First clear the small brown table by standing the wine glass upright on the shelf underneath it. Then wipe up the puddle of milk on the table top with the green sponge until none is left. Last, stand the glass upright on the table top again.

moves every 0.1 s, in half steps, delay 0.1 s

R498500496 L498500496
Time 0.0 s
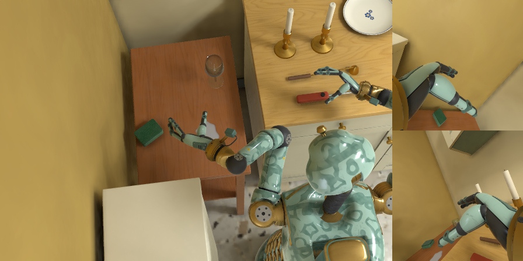C567 R568868436404518476471463588081t513490603i518589604m503590605e636844384 L463824392478520595598504522081t513510603i518411604m503411605e528848384

hold
L496500502504502498500
L490500508506502494500
L487500513510504492500
L482500519514506490500
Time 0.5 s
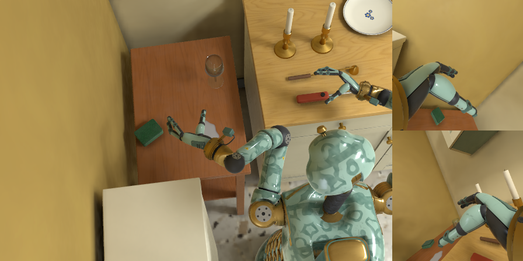C567 R568868436404517476471463588081t513490603i518589604m503590605e636844384 L462823394480518596598501520081t513510603i518411604m503411605e527848384

L478500526519508486500e498496499
L475502534524510482500e499494497
L473504540527512477500e493496500
L472504546533514472500e490496501
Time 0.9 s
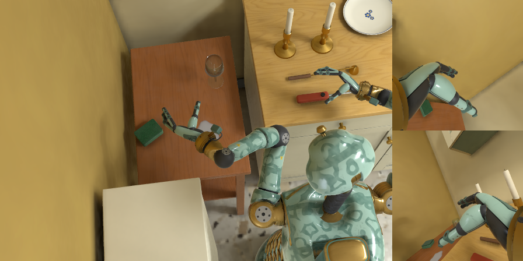C567 R568868436404517476471463588081t513490603i518589604m503590605e636844384 L457823401488505599598486512081t513510603i518411604m503411605e526847383

L472508553539516466500e491494499
L473512559544518459500e491494499
L477512564548520453500e491492499
L481516564555522445500e492492497
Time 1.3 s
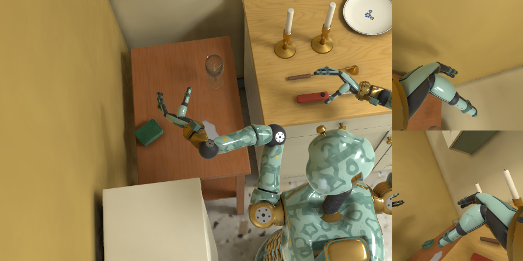C567 R568868436404517476471463588081t513490603i518589604m503590605e636844384 L452824413498481598592462494081t513510603i518411604m503411605e524845383

L486520565558524438500e492492497
L491522568562524428500e491490496
L498524568565526420500e492490497
L505526565566526412500e493490496
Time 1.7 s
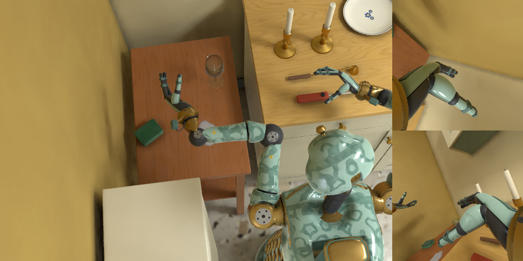C567 R567868436404517476471463588081t513490603i518589604m503590605e636844384 L449827430493437577555433451081t513510603i518411604m503411605e522842382

L510530564567528403500e493490496
L518534563568530397500e493490496
L528538562567530391500e494488494
L540540563565532384500e496486492
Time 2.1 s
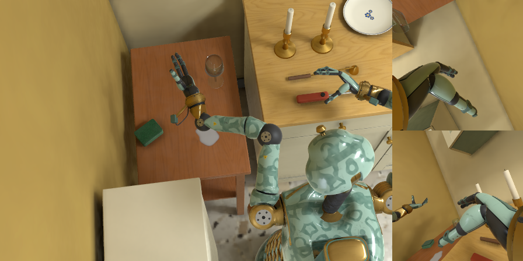C567 R567868436404517476471463588081t513490603i518589604m503590605e636844384 L451834443451426546492451413081t513510603i518411604m503410605e521839381

L551542560563532379500e496486492
L560546559560534374500
L562546555559534371500
L554536545567530367500
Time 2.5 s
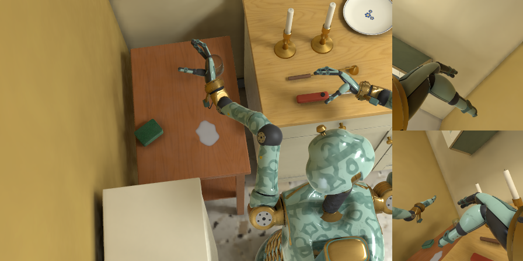C567 R568868436404517476471463588081t513490603i518589604m503590605e637844384 L460844456413468537457514411081t513510603i518411604m503410605e520836379

L542522535575524365500
L528508523580516368500
L517496514581508371500
L512492508576502378500
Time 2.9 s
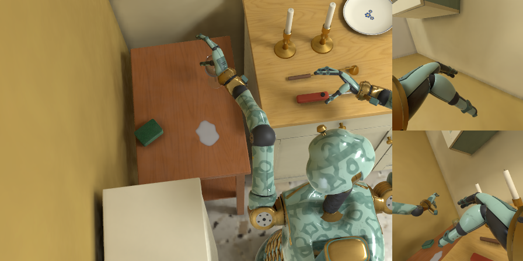C567 R568868436404517476471463588081t513490603i518589604m503590605e637844384 L471851466429539558510588454081t513510603i518411604m503410605e515833378

L511490502570498388500
L510486499563494398500
L507486497555492407500
L505488496547492418500
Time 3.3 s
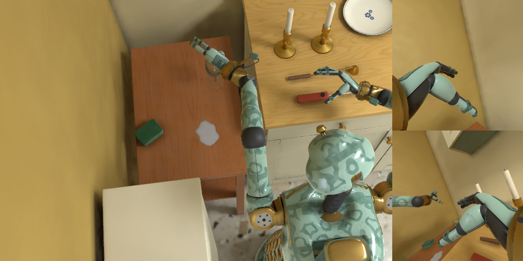C567 R568868436404517476471463588081t513490603i518589604m503590605e637844384 L475849468467548581580560497081t513510603i518411604m503410605e509832376

L503488495541494431500
L503490495533494443500
L502492494524494456500
L502496494514496471500
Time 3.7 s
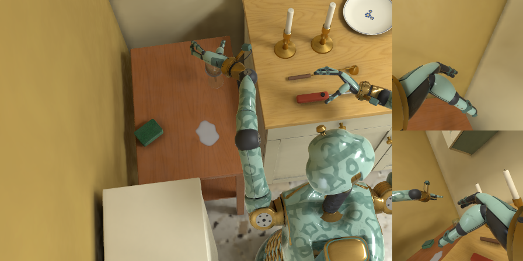C567 R568868436404517476471463588081t513490603i518589604m503590605e637844384 L477846468485536592599511512081t513510603i518411604m503410605e504831375

L501498496507498486500
L501500496503500495500
L499500494
hold
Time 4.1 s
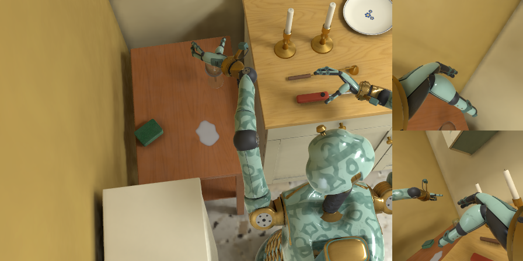C567 R568868436404517476471463588081t513490603i518589604m503590605e637844384 L477845468487532594599499514081t513510603i518411604m503410605e503831375

hold
hold
hold
L500502493
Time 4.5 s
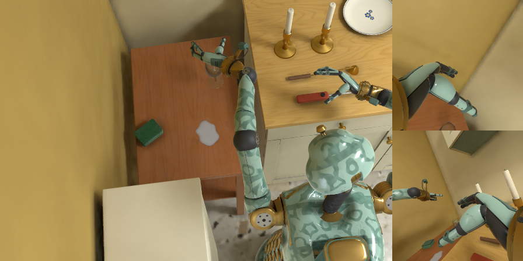C567 R568868436404517476471463588081t513490603i518589604m503590605e637844384 L477845468487533594599500514081t513510603i518411604m503410605e503831375

L499502490
hold
hold
hold
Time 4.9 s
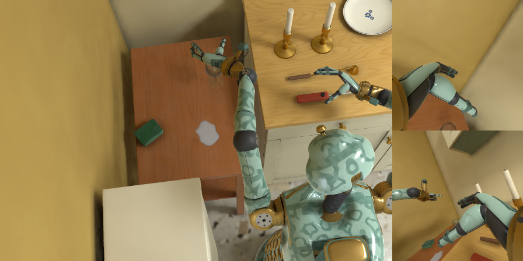C567 R568868436404517476471463588081t513490603i518589604m503590605e637844384 L477845468487532594599500514081t513510603i518411604m503410605e503830374

R499498497 L499502494
L499504494
Re495506504 L499508494e494518508
Re494510501 L499512494e494524508
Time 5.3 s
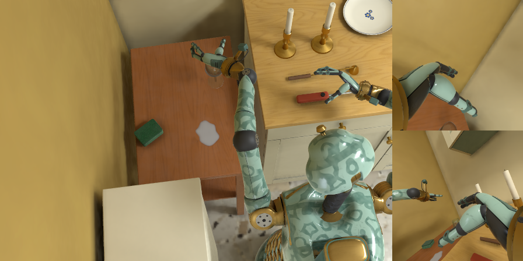C567 R568868436404517476471463588081t513490603i518589604m503590605e636844384 L477846467487532594599500514081t513510603i518411604m503410605e503830374

Re494512501 L499516494e500528507
Re494512498 L499520494e503530507
Re494514498 L501524496e503534507
Re494516498 L501528496e502536508
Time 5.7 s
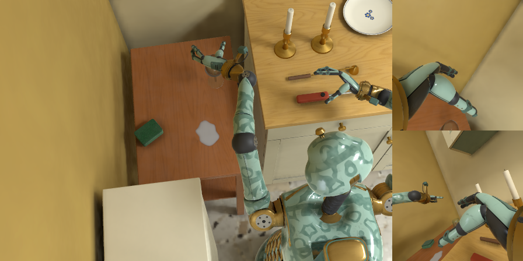C567 R568868436405517476471463588081t513490603i518589604m503590605e636846382 L477850467487533594599500514081t513510603i518411604m503410605e502834374

R499498497e493518496 L499532494e502540508
Re493520496 L499534494e501544506
Re492522494 L499536494e503546507
Re492524494 L499538494e502548508
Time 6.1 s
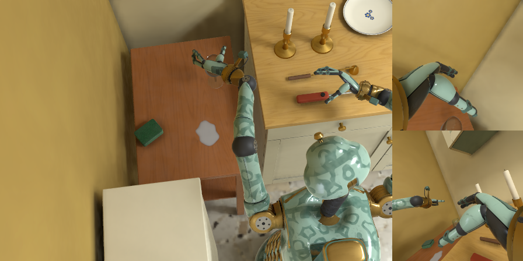C567 R568868436405518476471463588081t513490603i518589604m503590605e636849380 L477856467487533594599500514081t513510603i518411604m503410605e502841374

Re492526494 L501540496e500548507
Re491526496 L499544494e500548507
Re489526495 L499544494e502548508
Re489526495 L501544496e502548508
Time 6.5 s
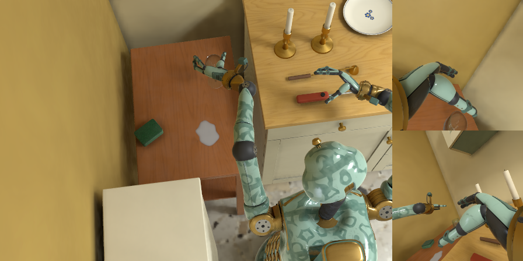C567 R568868436405518476471463588081t513490603i518589604m503590605e635854378 L477867467487533594599500514081t513510603i518411604m503410605e502850374

Re488526497 L501544496e502548508
Re488528497 L499542494e500548507
Re488530497 L499542494e500548507
Re487530498 L501540496e503548507
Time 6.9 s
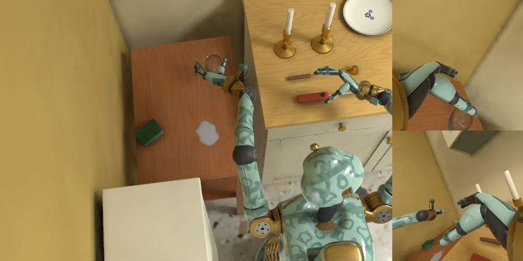C567 R568868436405518476471463588081t513490603i518589604m503590605e634859376 L477875467487533594599500514081t513510603i518411604m503410605e502859374

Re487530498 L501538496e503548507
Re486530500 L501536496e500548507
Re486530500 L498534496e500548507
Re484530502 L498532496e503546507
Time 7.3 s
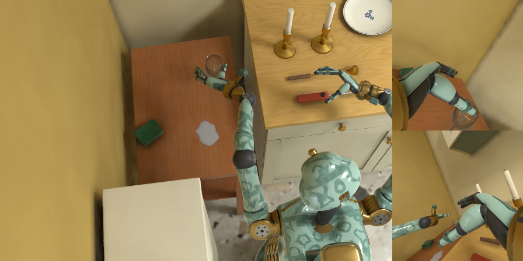C567 R568868436405518476471463588081t513490603i518589604m503590605e631865374 L477885467487533594599500514081t513510603i518411604m503410605e502868374

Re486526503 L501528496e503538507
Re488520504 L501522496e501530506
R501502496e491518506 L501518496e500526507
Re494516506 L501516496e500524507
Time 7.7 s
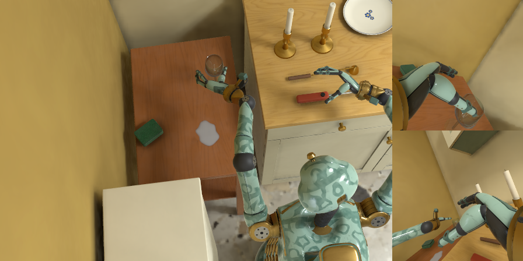C567 R568868436405518476471463588081t513490603i518589604m503590605e629870373 L477890467487533594599500514081t513510603i518411604m503410605e502875374

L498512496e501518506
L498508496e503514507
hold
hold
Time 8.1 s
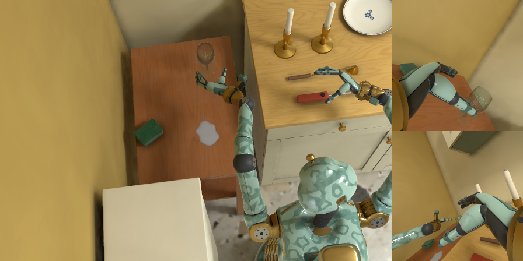C567 R568868436405517476471463588081t513490603i518589604m503590605e628872373 L476892467487533594599500514081t513510603i518411604m503410605e502878374

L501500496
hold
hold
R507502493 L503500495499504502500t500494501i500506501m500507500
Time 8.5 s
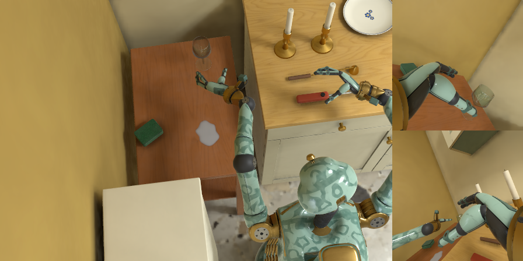C567 R568868435404517476471463588081t513490603i518589604m503590605e628872373 L477892467487533594599500514081t513510603i518411604m503410605e502878374

R518504488 L508500491495508504500t500488501i500512501m500512500
R535508483 L516496487491514506500i500513501m500512500
R549510477 L524492485489522509500t500495500i500503500m500499500
R555512474 L530492484485528512500t500490500i500505500m500502500
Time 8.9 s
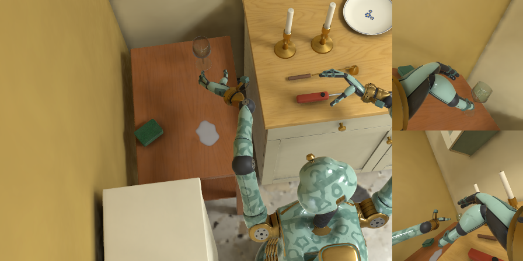C567 R573869433404517476471463588081t513490603i518589604m503590605e632872370 L479892466494537593600504505064t513499605i518423606m503422605e502875372

R555512474 L534494482484530513500t500496500i500502500m500504500
R555512474 L534492482484530513500i500504500m500505500
R555514474 L535492483482532512500m500505500
R554514476 L537494481482532512500t500490500i500505500m500502500
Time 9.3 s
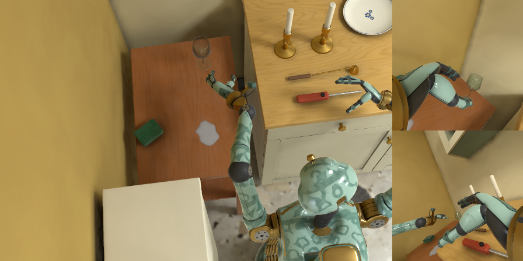C567 R585871428404517476472463588081t513490603i518589604m503590605e640874365 L487890463508546588598513484057t513495605i518425606m504424605e498870365

R549512477 L537494481484532513500t499500500i500501500m500502500
R535508483 L538494482485532512500t500501500
R522506488 L540494483483532511500t500505500i500498500
L542494484484532513500
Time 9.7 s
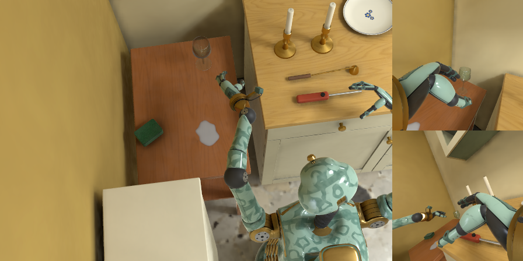C567 R595874424404517476471463588081t513490603i518589604m503590605e646877360 L496889459523559578589519459053t513492605i518428606m504426605e495868360

R501500496 L542496484484532513500
L546498485484532513500
L549498484484532513500
L552500484484532513500
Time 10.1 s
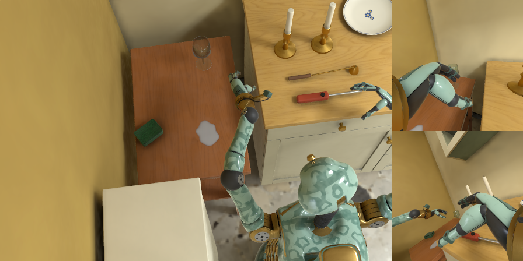C567 R597874423404517476471463588081t513490603i518589604m503590605e646878359 L508888455534572561572521434056t513495605i518427606m504426605e492869359

L553502482483534511500
L556504484483534511500
L559506484485532512500
L566508484485532512500
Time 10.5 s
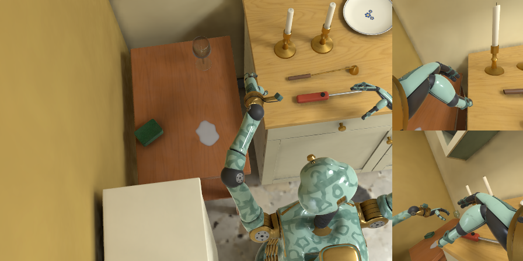C567 R597874423404517476471463588081t513490603i518589604m503590605e646878359 L520889451540582541551517416056t513495605i518427606m504426605e492870362

L570510484485534512500
L578514484486534510500
L585518484487534508500
L585520487488530507500
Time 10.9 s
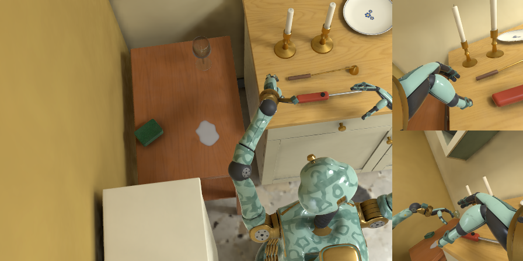C567 R597874423404517476471463588081t513490603i518589604m503590605e646878359 L537892447540589521527511404056t513495605i518427606m504426605e498872367

L577520489489524505500
L556514492493516503500
L533510493497510501500
hold
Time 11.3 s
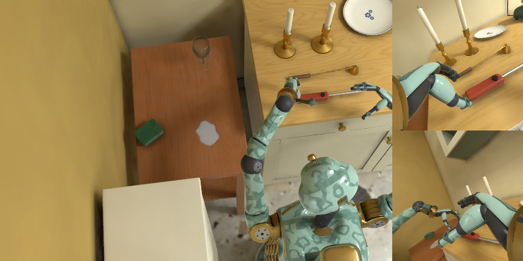C567 R597874423404517476471463588081t513490603i518589604m503590605e646877359 L553896445539592509511505401056t513495605i518427606m504426605e508875372

L501502496
hold
hold
hold
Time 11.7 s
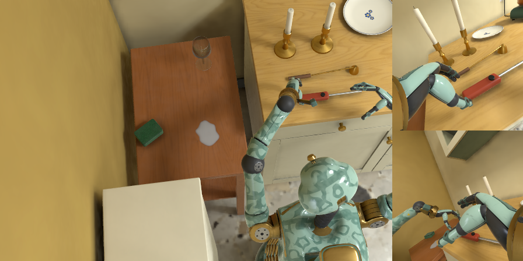C567 R597874423405517476471463588081t513490603i518589604m503590605e646877359 L554896445539592508509505401056t513495605i518427606m504426605e509875373

hold
L497500498
R496500495 L496500499
hold
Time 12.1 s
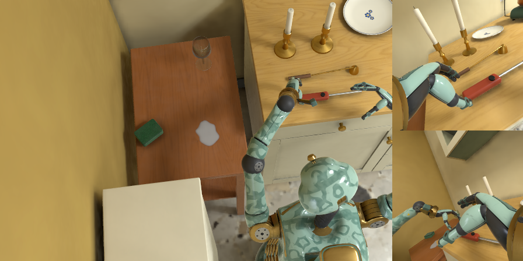C567 R597874423404517476471463588081t513490603i518589604m503590605e646877359 L554896445539592508510505401056t513495605i518427606m504426605e509875373

hold
hold
L502508497
L507518497
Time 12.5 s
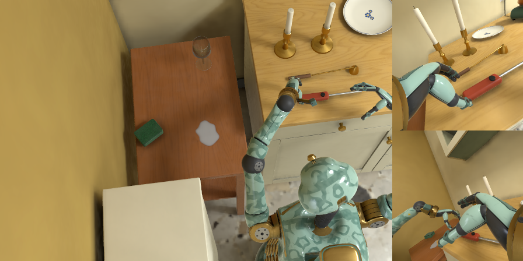C567 R597874423404517476471463588081t513490603i518589604m503590605e646877359 L554896445539592508510505401056t513495605i518427606m504426605e509875373

L510532499498500499500
L513542502
L512540501498498499500
L508530498
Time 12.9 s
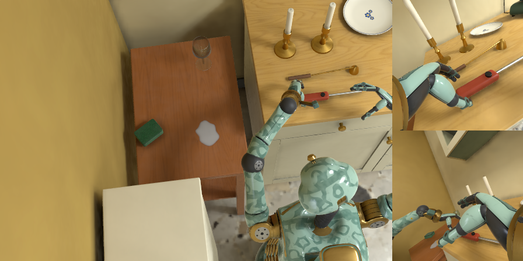C567 R597874423404517476471463588081t513490603i518589604m503590605e646877359 L557904446540592507510504401056t513495605i518427606m504426605e508877374

L507518497
L502510497t500497500i500503500m500504500e509500504
L499508497t500489500i500511500m500512500
L501506496m500512500
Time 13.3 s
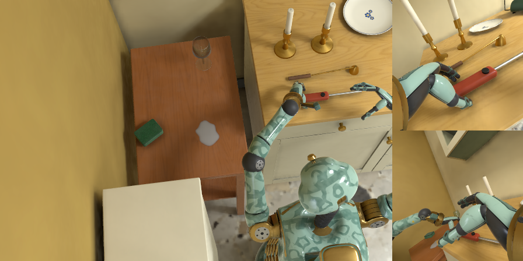C567 R597874423404517476471463588081t513490603i518589604m503590605e646877359 L558908446540592507510503401053t513494605i518428606m504428605e509877375

L499504497t500490500i500511500m500512500
Lt500490500i500512500m500511500
Lt500490500i500507500m500506500
Lt500496500i500506500m500505500
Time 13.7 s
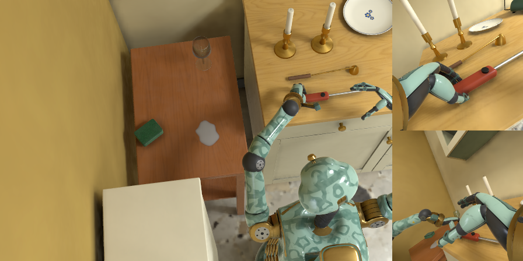C567 R597874423404517476471463588081t513490603i518589604m503590605e646877359 L558908446540591507510503401027t513482605i518442606m504442606e509877375

L498494496t501490497i500508497m500504498
L496486495t502478492i499516494m500508496
L496476495t503471489i499519493m500509496
L493468496500500500500t503470488i499519493
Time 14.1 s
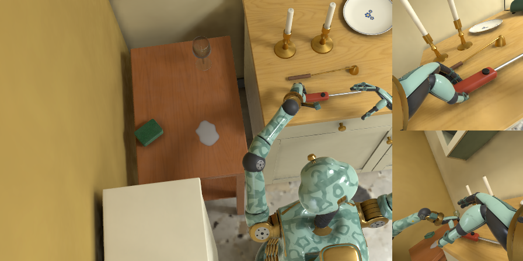C567 R597874423404517476471463588081t513490603i518589604m503590605e646877359 L558907446540592507510503401025t513482605i518444605m503444605e509876374

L495472497t503469488m500509497
L498482496i500520492
L498492496m501510496
Lt503471489i499519493m501509496
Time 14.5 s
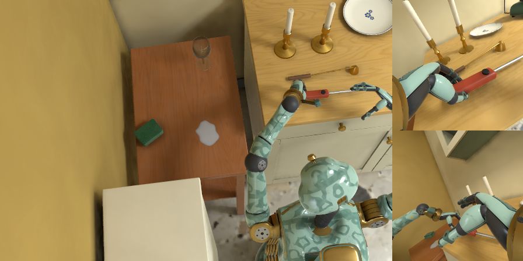C567 R597874423404517476471463588081t513490603i518589604m503590605e646877359 L558901446539592507510503401024t513480604i518444605m503444605e511876374

R498498496 Lt503473490i498518493
Lt503474491i498517494m500508497
L495500497t503475491i499516494
L486494496
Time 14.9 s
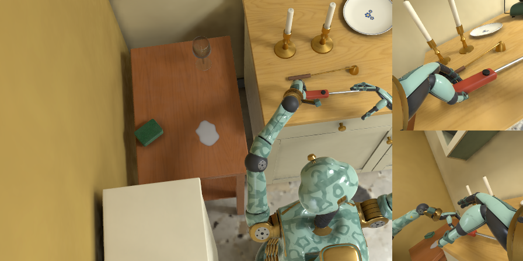C567 R597874423404517476471463588081t513490603i518589604m503590605e646877359 L558901446539592507510503401024t513481604i518444605m504444605e511876374

L474488492500498500500
R498500496 L453480488502496501500
L430470487504494501500
L411466486504490501500
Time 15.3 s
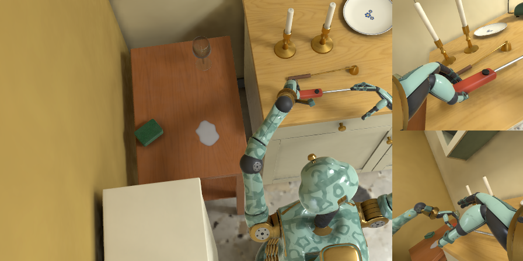C567 R597874423404517476471463588081t513490603i518589604m503590605e646877359 L550897445539592509512504401024t513481604i517444605m504444605e507875373

L401466487504486501500t503474491i500518494
L396468491504484501500
L395472495505482503500
L396476498506480502500
